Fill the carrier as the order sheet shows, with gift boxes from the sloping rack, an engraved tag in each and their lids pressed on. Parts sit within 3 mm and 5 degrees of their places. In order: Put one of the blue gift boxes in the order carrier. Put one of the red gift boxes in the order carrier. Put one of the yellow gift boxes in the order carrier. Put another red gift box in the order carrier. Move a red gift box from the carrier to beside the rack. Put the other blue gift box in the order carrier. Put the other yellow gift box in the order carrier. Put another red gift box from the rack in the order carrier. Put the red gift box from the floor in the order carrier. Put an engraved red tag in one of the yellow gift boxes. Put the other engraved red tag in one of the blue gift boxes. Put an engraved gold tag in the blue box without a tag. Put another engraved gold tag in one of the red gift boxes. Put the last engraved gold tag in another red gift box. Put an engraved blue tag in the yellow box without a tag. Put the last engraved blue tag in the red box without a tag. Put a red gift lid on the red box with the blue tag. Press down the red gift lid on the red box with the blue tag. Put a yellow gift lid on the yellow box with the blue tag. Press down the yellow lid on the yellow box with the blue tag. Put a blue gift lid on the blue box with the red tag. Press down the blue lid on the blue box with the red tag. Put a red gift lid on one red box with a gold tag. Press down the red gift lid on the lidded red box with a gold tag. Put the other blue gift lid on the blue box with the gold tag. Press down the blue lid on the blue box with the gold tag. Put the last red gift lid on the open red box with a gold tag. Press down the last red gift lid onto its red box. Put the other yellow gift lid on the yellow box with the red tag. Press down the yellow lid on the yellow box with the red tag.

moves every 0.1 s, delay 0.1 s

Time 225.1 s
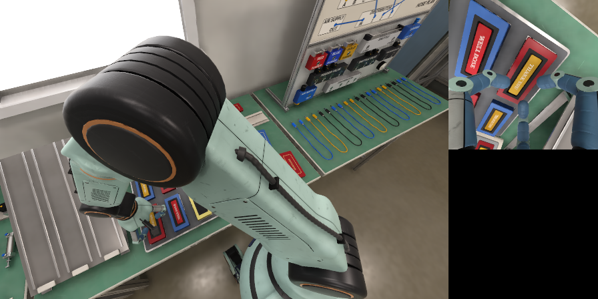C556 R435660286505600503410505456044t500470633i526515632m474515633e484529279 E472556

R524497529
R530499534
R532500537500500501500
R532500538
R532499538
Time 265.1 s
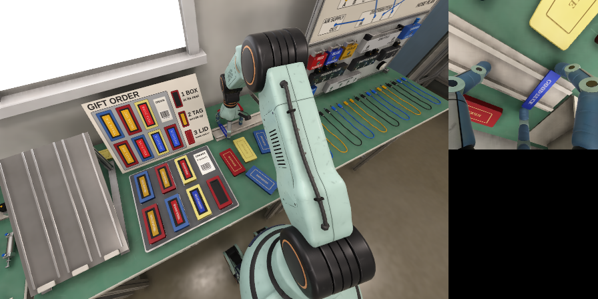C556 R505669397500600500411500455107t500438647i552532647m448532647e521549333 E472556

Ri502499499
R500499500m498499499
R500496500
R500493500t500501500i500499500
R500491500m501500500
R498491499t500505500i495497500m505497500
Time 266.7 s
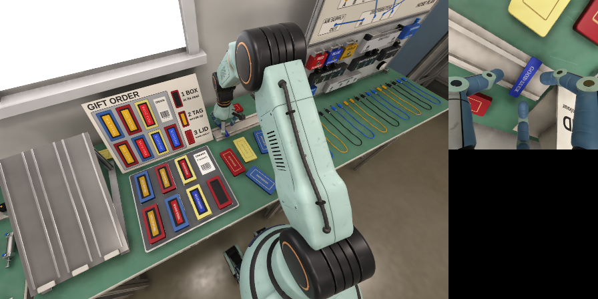C556 R498665393500600500411500455055t500461641i529517636m471517636e518545330 E472556

Rt500502497i497498498m503498498
Rt500499499
R500502500t500499500
R500504500t500502498
R500507501t500504498
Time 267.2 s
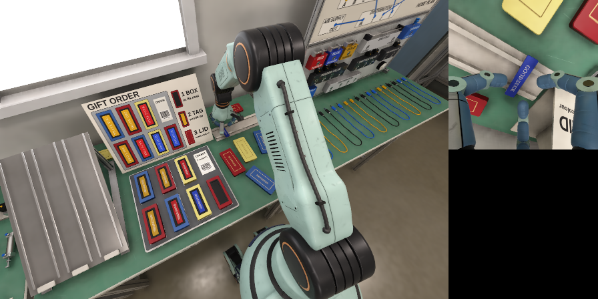C556 R497665392500600500411500455046t500466634i526515633m474515633e517545330 E472556

R500508501t500501501i498499499m503499499
R500506500t500502501i495497498m505497498
R500505500t500499500i499500500m501500500
Rt500501499i502501501m498501501
Rt500501499m497502501
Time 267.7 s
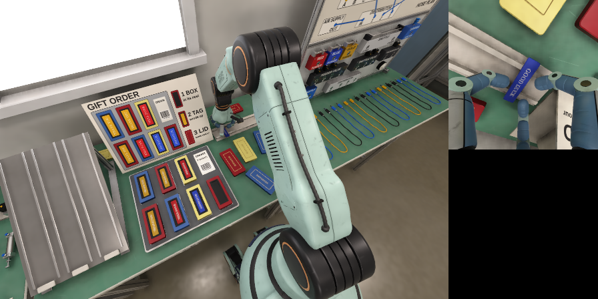C556 R497669392500600500411500455041t500469634i523514632m477513632e517548331 E472556

Rt500501499
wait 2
R500502499
R499504499
R499504499
R500504500
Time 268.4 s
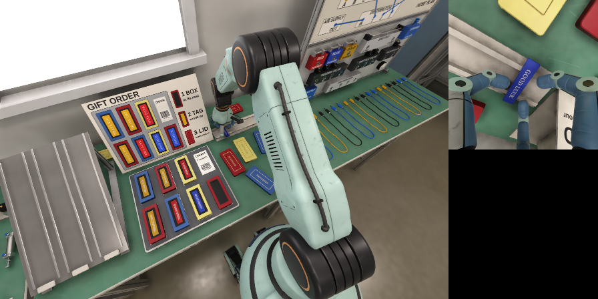C556 R496670392500600500411500455044t500470633i526515633m474515633e517548332 E472556

R501504500
hold
R500501500
Rt500507500i495497500m505497500
Rt500502500i499499500m501499500
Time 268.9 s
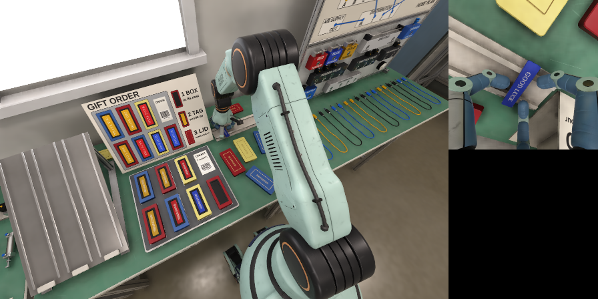C556 R497671392500600500411500455044t500470633i526515633m474515633e517549332 E472556

Rt500503499i496498498m504498498
Rt500503499i495497498m505497498
Rt500504499
hold
Rt500503501i498499502m502499502
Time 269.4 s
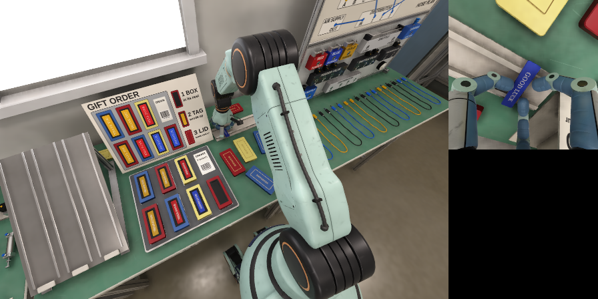C556 R497671392500600500411500455029t500477632i519511631m481511631e517549332 E472556

Ri498499502m502499502
Rt500503501i497499502m503498502
Rt500499500i499500500m500499500
Rt500501499i498498498m503498498
Rt500502498i497498497m503497497
Rt500504498i496497497m504497497
Ri497497498m503497498
